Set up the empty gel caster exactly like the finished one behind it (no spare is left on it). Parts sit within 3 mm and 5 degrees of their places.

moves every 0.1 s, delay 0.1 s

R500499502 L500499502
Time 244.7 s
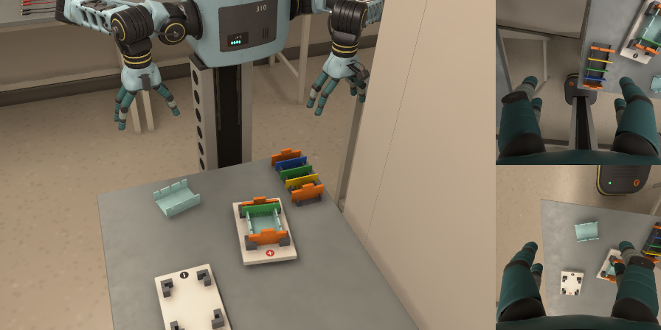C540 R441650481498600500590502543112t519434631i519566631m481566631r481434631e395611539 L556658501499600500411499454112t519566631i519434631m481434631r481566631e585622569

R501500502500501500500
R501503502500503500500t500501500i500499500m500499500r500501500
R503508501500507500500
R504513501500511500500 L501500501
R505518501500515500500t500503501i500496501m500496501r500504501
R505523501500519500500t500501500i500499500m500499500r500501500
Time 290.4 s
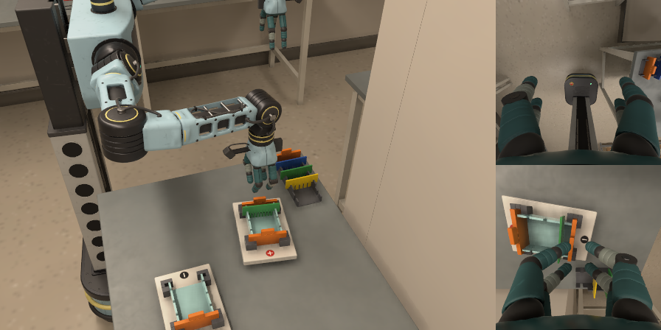C540 R511693471500600498470502595019t519482631i519518631m481518631r481482631e443640437 L521658592500600499524499403112t519566631i519434631m481434631r481566631e462622636

R524499563
R524499564e551550540
R523500565e550529541
R523501565e547514541
R523502563e544505541
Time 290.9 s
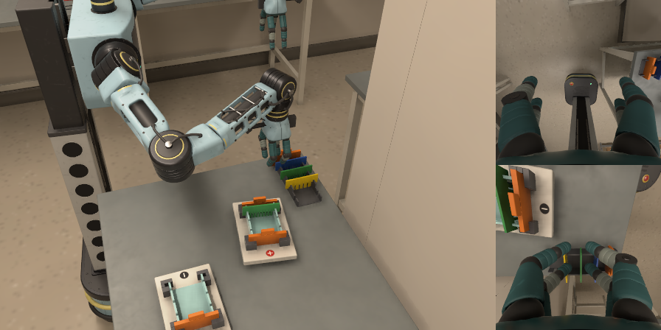C540 R521693496499600498471501596019t519482631i519518631m481518631r481482631e463660451 L521658592500600499524499403112t519566631i519434631m481434631r481566631e462622636

R522507558
R520512552
R515518540
R510521528
R505520516
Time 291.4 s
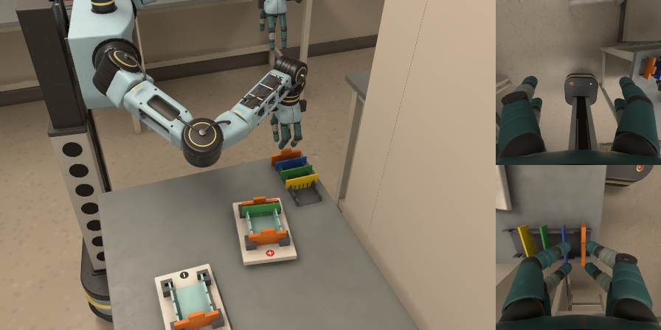C540 R529699516500600498470502596019t519482631i519518631m481518631r481482631e475663466 L521658592500600499524499403112t519566631i519434631m481434631r481566631e462622636

R502516507
hold
R499504501
hold
hold
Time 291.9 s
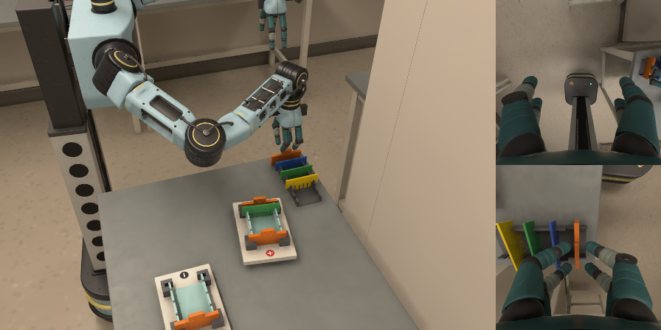C540 R530703518500600498470502596019t519482631i519518631m481518631r481482631e475665467 L521658592500600499524499403112t519566631i519434631m481434631r481566631e462622636

hold
R499501500
R499502499t500499501i500499500
R499505499t500503499i500494498m500494498r500505499
R500508499t500502500i500499500m500499500r500502500
R499511499t500504499i500493498m500493498r500506498
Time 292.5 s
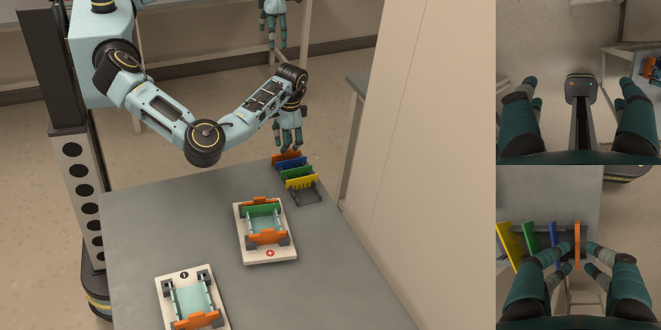C540 R530704518500600499470501596016t519483630i519515631m481516630r481483630e475665467 L521658592500600499524499403112t519566631i519434631m481434631r481566631e462622636

R499512500t500499501i500501501m500501501r500499501
R499513500t500499501i500502501r500499501
R499514500m500503501
R499513500
R499511500i500501500
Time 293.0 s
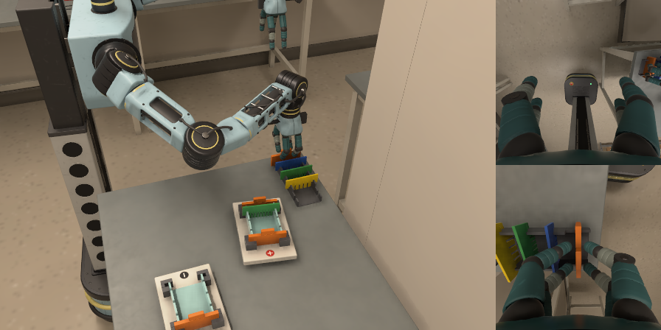C540 R530710517500600498470501596016t519483631i519516631m481516631r481484631e474667467 L521658592500600499524499403112t519566631i519434631m481434631r481566631e462622636

R499508501
R499506501
hold
hold
hold
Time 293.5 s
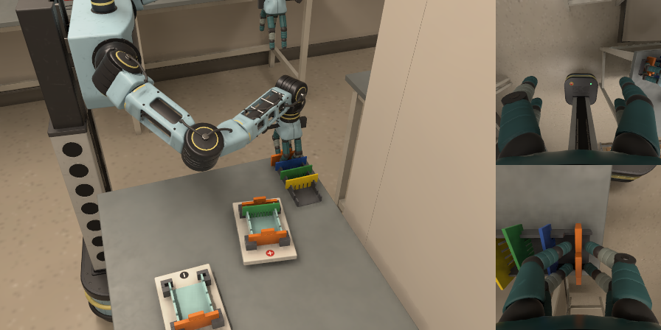C540 R530713517500600498470502596017t519483631i519516631m481516631r481484631e474668467 L521658592500600499524499403112t519566631i519434631m481434631r481566631e462622636

Rt500506500i500495500m500495500r500505500
hold
Rt500506500i500495500r500505500
Rt500506500i500495500m500495500r500505500
Rt500506500i500495500m500495500r500505500
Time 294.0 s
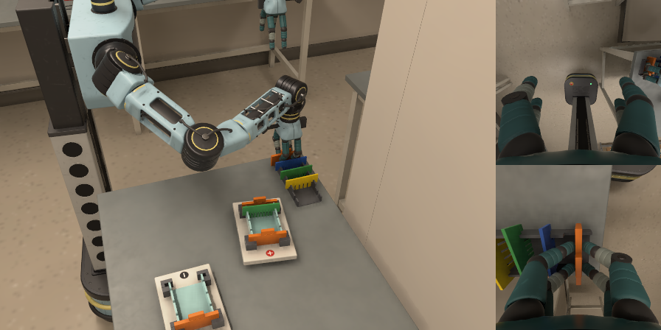C540 R530713517500600499470502596006t519490632i519512631m481512631r481489631e474668467 L521658592500600499524499403112t519566631i519434631m481434631r481566631e462622636

Rt500502500i500498500m500499500r500501500
Rt500506497i500491496m500492497r500508497
Rt500510494i500484491m500485492r500515492
Rt500514493i500479489m500480490r500519490
Rt500513493m500481490
hold
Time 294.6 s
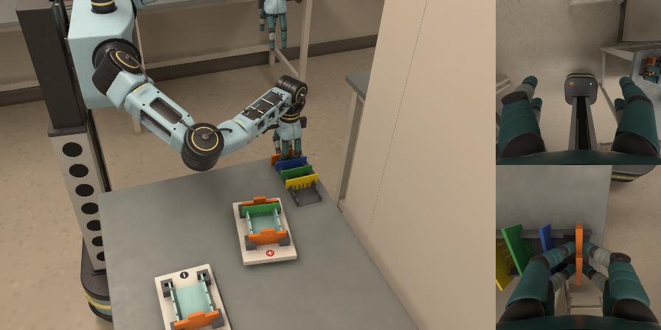C540 R530713517500600499470501596002t519492631i519510631m481510631r481491631e474668467 L521658592500600499524499403112t519566631i519434631m481434631r481566631e462622636

hold
R498497501t500512494i500481490
R499496501
R499493501
R499490501
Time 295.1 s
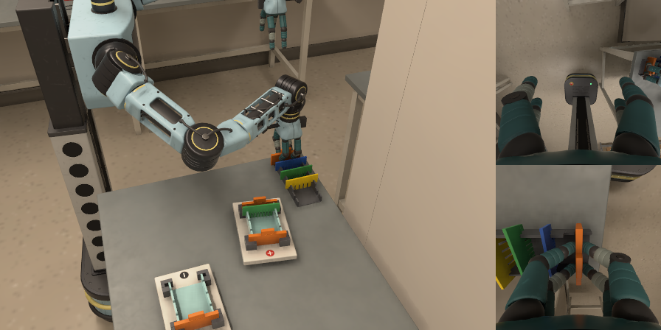C540 R530712517500600499470501596002t519492631i519510631m481510631r481491631e474667467 L521658592500600499524499403112t519566631i519434631m481434631r481566631e462622636

R498487501
R498484500
R499484500
R499484500
R499479501e505491502
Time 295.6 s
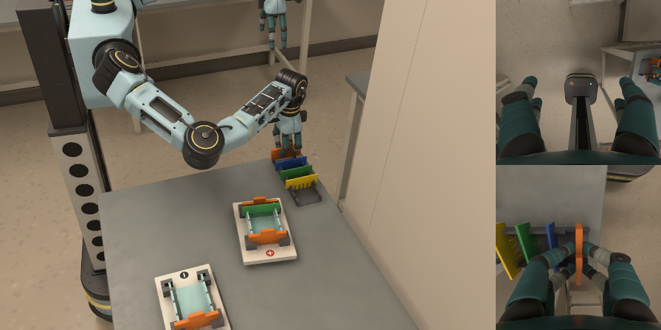C540 R530707517500600499470502596002t519492631i519510631m481510631r481491631e475666467 L521658592500600499524499403112t519566631i519434631m481434631r481566631e462622636

R498472501
R496462496
R492457490e503477490
R485460478
R479468466
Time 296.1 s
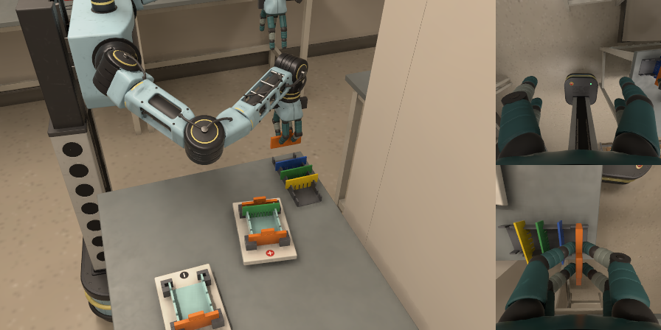C540 R528693514501600499470502596002t519492631i519510631m481510631r481491631e475659463 L521658592500600499524499403112t519566631i519434631m481434631r481566631e462622636

R474479457499500501500
R472488453
R471495451
R470498451
R470499450
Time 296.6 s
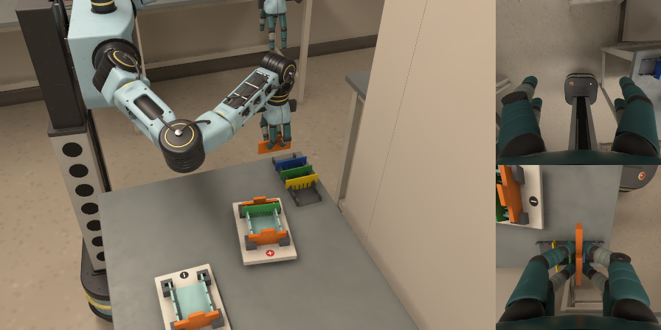C540 R519687498501600498470502595002t519492631i519510631m481510631r481491631e465654451 L521658592500600499524499403112t519566631i519434631m481434631r481566631e462622636

R469499449
R469499449
R469499449
R470499449
R470498449
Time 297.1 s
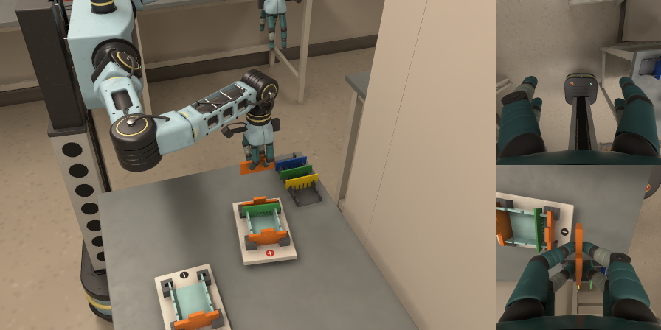C540 R507688477501600498470502595002t519492631i519510631m481510631r481491631e445641437 L521658592500600499524499403112t519566631i519434631m481434631r481566631e462622636

R470498450e452462495
R470498450
R470499450
R470499450
R470499451
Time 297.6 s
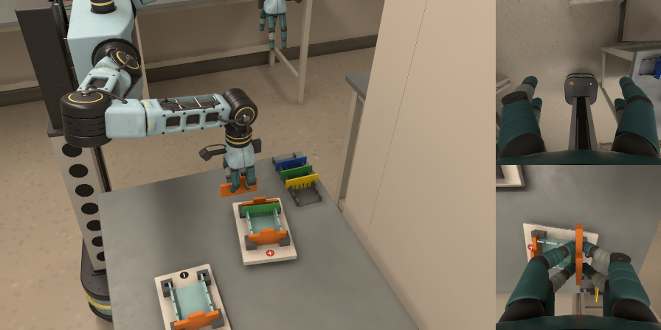C540 R495688456500600498470502595002t519492631i519510631m481510631r481491631e424624435 L521658592500600499524499403112t519566631i519434631m481434631r481566631e462622636

R470498451
R470498451
R470498450
R470499450
R469499450
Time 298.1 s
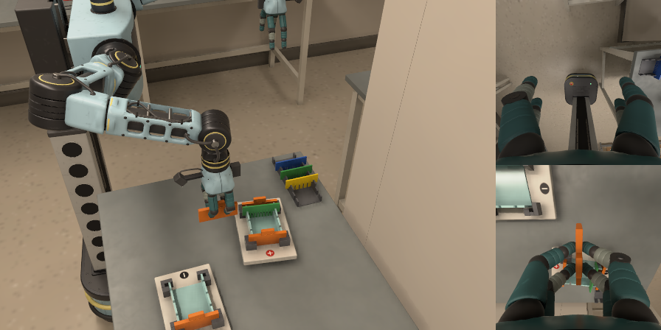C540 R482687433500600498470502595002t519492631i519510631m481510631r481491631e408616439 L521658592500600499524499403112t519566631i519434631m481434631r481566631e462622636

R470500450
R470502450
R470506451
R471511454t500511495r500518490
R476517464
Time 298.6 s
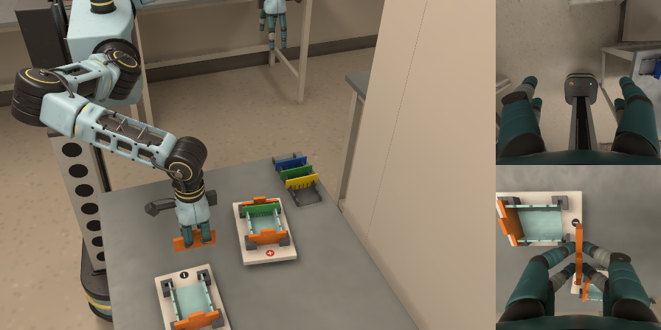C540 R470689412500600499470501595002t519492631i519510631m481510631r481491631e401616441 L521658592500600499524499403112t519566631i519434631m481434631r481566631e462622636

R483521475
R490520486
R495516494
hold
hold
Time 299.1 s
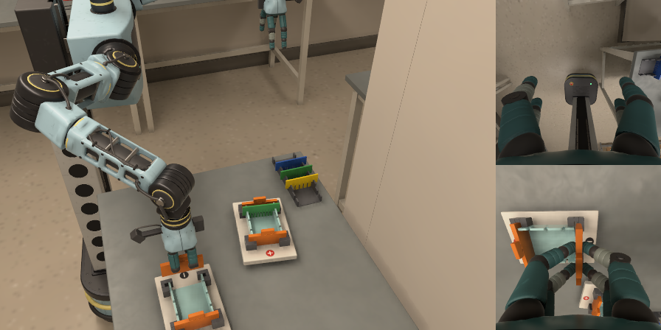C540 R466697406500600498470502595002t519492631i519510631m481510631r481491631e402618440 L521658592500600499524499403112t519566631i519434631m481434631r481566631e462622636

hold
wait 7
R500500500
R501501500500499500500
R501503500
R501503500500498500500
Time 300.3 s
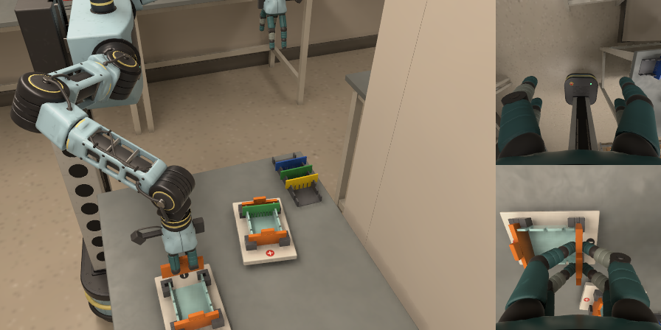C540 R466697406500600498470502595002t519492631i519510631m481510631r481491631e402618440 L521658592500600499524499403112t519566631i519434631m481434631r481566631e462622636

R500504500
R500503500
R499503501
R499503501
R499504501
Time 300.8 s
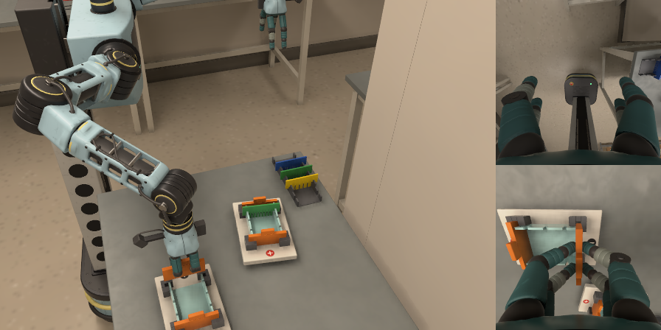C540 R467699405500600498468502595002t519492631i519510631m481510631r481491631e403619439 L521658592500600499524499403112t519566631i519434631m481434631r481566631e462622636

R499504501
R499503501
R499503501
R499502500m500481489
R499502500
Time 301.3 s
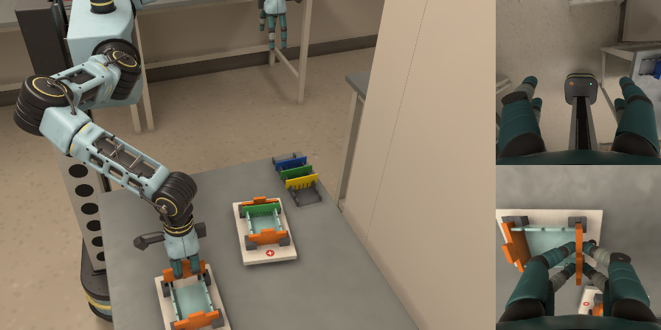C540 R467701405500600498468502595002t519492631i519510631m481510631r481491631e404620439 L521658592500600499524499403112t519566631i519434631m481434631r481566631e462622636

hold
hold
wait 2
R499500500
hold
R499501500
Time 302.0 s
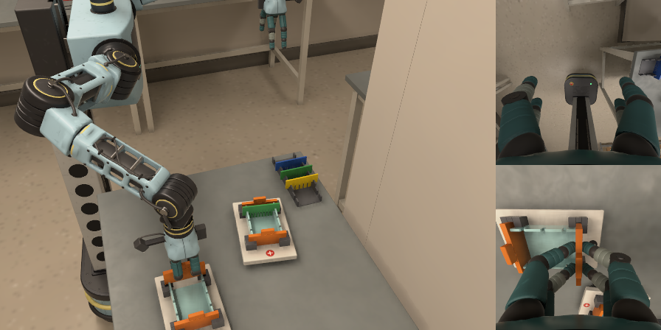C540 R467702405500600498469502595002t519492631i519510631m481510630r481491630e404620439 L521658592500600499524499403112t519566631i519434631m481434631r481566631e462622636

R499501500
R499502501
hold
R499501501
R499501501
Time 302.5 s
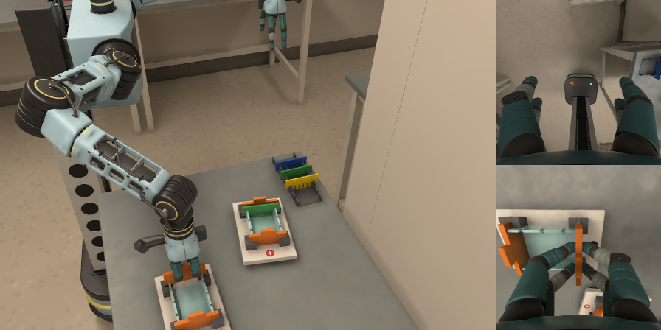C540 R467703405500600498469502595002t519492631i519510631m481510630r481491630e404620439 L521658592500600499524499403112t519566631i519434631m481434631r481566631e462622636

R499501501
R499501501
R499502501
R499503501
R499503500
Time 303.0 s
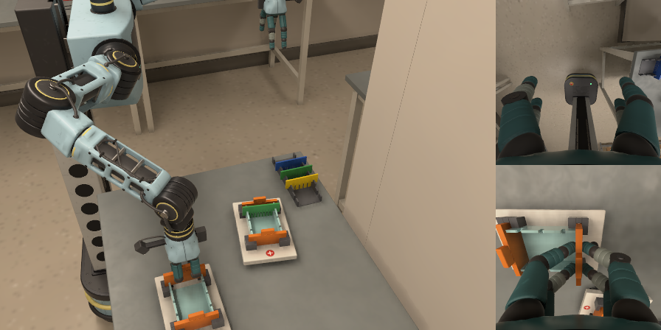C540 R467704405500600498468502595002t519492631i519510631m481510630r481491630e404620439 L521658592500600499524499403112t519566631i519434631m481434631r481566631e462622636

R498504500
R498504500
R498505501
R499504501
R499504501
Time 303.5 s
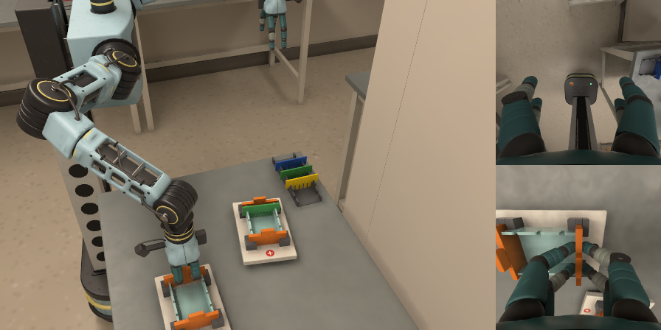C540 R467706405500600498468502595002t519492631i519510631m481510630r481491630e405621438 L521658592500600499524499403112t519566631i519434631m481434631r481566631e462622636

R499504501
R499503501
R499503501
Rt500510496i500480490m500481491
R499502500
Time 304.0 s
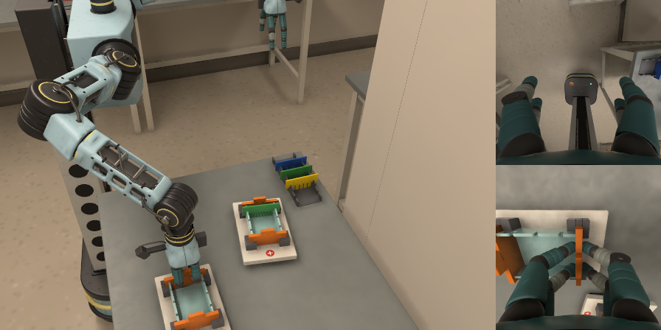C540 R467708405500600498469502595002t519492631i519510631m481510630r481491630e405621438 L521658592500600499524499403112t519566631i519434631m481434631r481566631e462622636

hold
R499501501
R499501501
R499501501500499499500
hold
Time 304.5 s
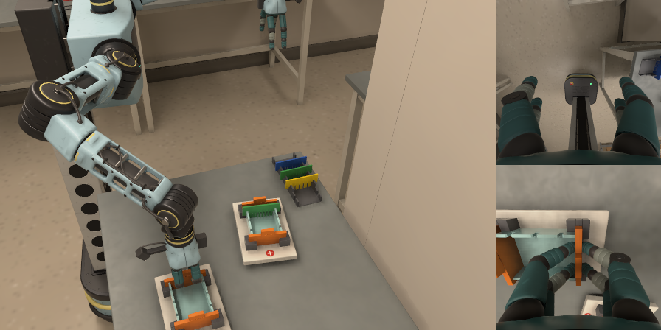C540 R467708405500600498468502595002t519491631i519510631m481509630r481491630e406622438 L521658592500600499524499403112t519566631i519434631m481434631r481566631e462622636

R499501501
R499501500500500500500
R499499500
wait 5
Rt500509497i500484492m500485493r500515493
Rt500503499i500494498m500494498r500506498
Rt500499500i500501500m500501500r500499500
Rt500497500i500503500m500503500r500497500
R499500501t500495500i500505500m500505500r500495500
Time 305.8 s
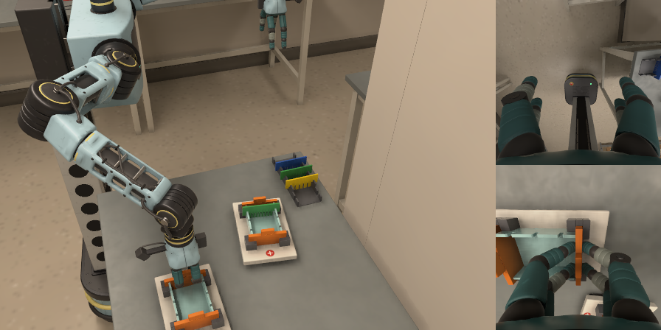C540 R466708405500600498468502595004t519490631i519511631m481510631r481490631e406622438 L521658592500600499524499403112t519566631i519434631m481434631r481566631e462622636

Rt500491500i500507500m500508500r500492500
Rt500493500i500505500m500506500r500494500
Rt500496500m500503500
Rr500499500
R499498501
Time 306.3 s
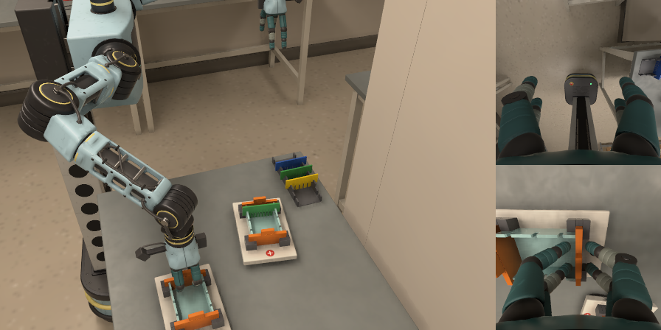C540 R466709405500600498468502595020t519482631i519518631m481518631r481482631e406622438 L521658592500600499524499403112t519566631i519434631m481434631r481566631e462622636

R499496501
R499492500
R499488500
R498484501
R498482501
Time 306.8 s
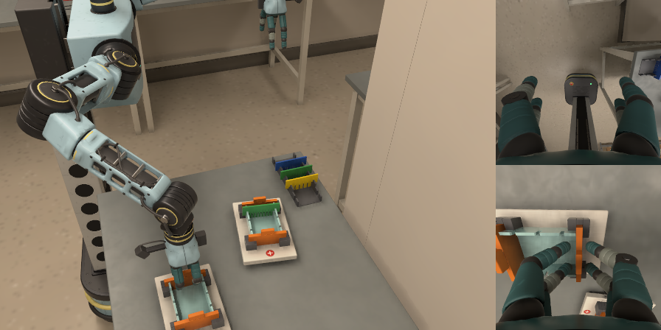C540 R467706405500600498468502595020t519482631i519518631m481518631r481482631e405621438 L521658592500600499524499403112t519566631i519434631m481434631r481566631e462622636

R499481501
R499483501
R499486500
R499490500
R499494500
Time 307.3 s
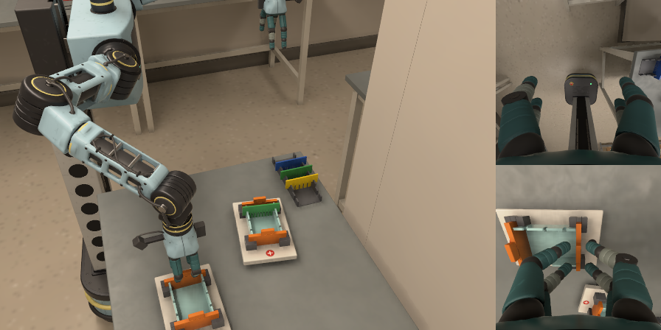C540 R466700405500600498468502595020t519482631i519518631m481518631r481482631e403619439 L521658592500600499524499403112t519566631i519434631m481434631r481566631e462622636

hold
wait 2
R500498504
R503496507
R507492513500501500500
R512488519
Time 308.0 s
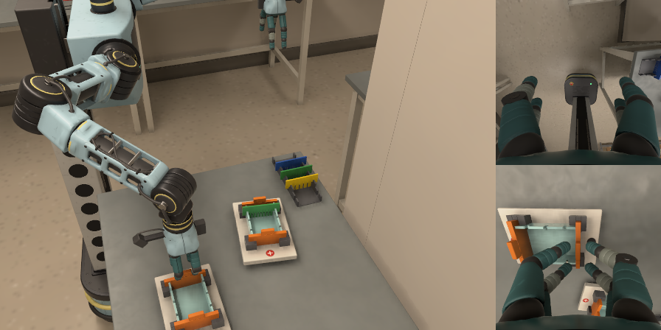C540 R467698406500600498468502595020t519482631i519518631m481518631r481482631e403619439 L521658592500600499524499403112t519566631i519434631m481434631r481566631e462622636

R517485527500501500500
R522484534500502500500
R528488542
R532493547
R534497550
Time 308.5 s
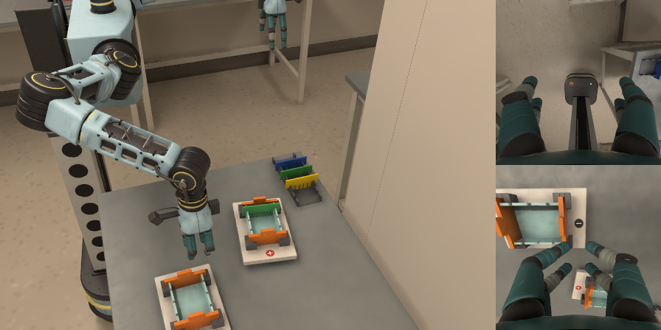C540 R476693419500600497470502595020t519482631i519518631m481518631r481482631e407617439 L521658592500600499524499403112t519566631i519434631m481434631r481566631e462622636

R535498551t500501500
R536499552
R537499552501500499500
R537500551
R537500550
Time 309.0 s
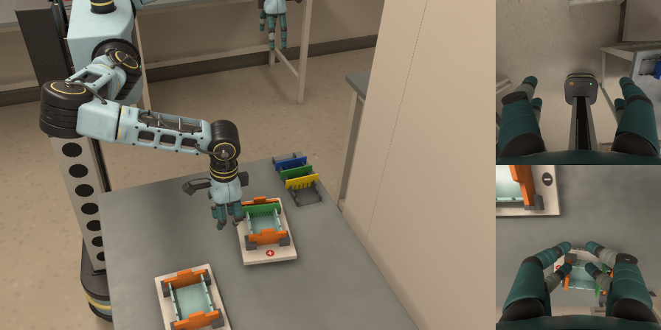C540 R490692437499600497471502596019t519482631i519518631m481518631r481482631e416621436 L521658592500600499524499403112t519566631i519434631m481434631r481566631e462622636

R537500550
R537499551i500499500
R537499551
R537499551
R537500551
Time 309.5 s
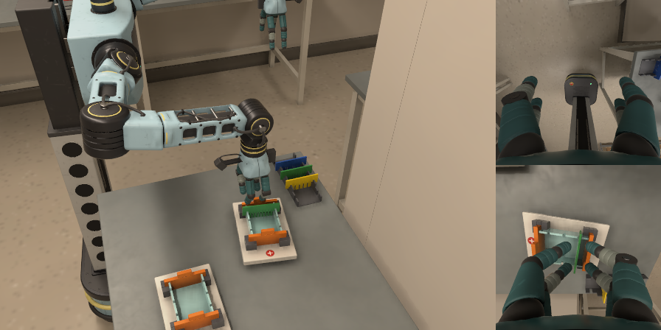C540 R507693459500600498470502596019t519483631i519517631m481518631r481482631e438635435 L521658592500600499524499403112t519566631i519434631m481434631r481566631e462622636

R537500551
R536500552
R536501552t500501500i500499500r500501500e551532531
R535503551m500499500
R534506550
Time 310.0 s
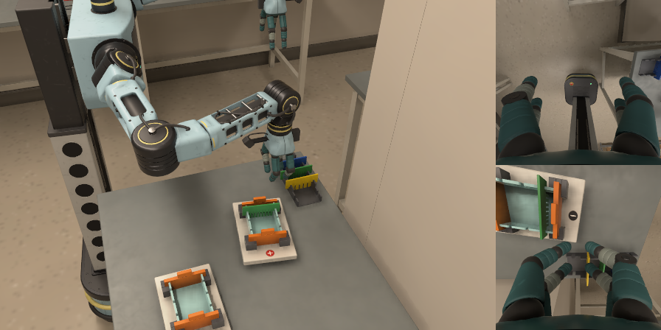C540 R522693478499600498471501596018t519483631i519517631m481518631r481482631e455649443 L521658592500600499524499403112t519566631i519434631m481434631r481566631e462622636

R531512547r500501500
R528518542m500499500
R520523531
R513524521
R505521511
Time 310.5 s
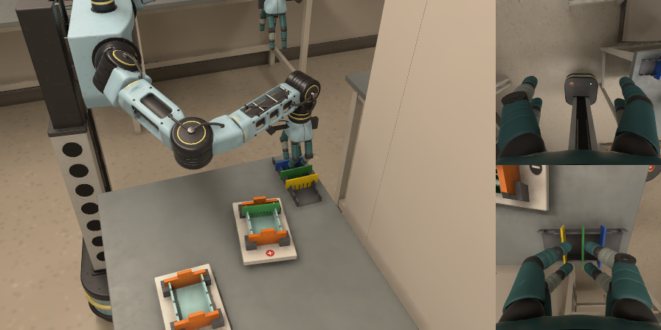C540 R535700497499600498471501596017t519484631i519516631m481517631r481483631e472658459 L521658592500600499524499403112t519566631i519434631m481434631r481566631e462622636

R501516505
R499509501
hold
hold
hold
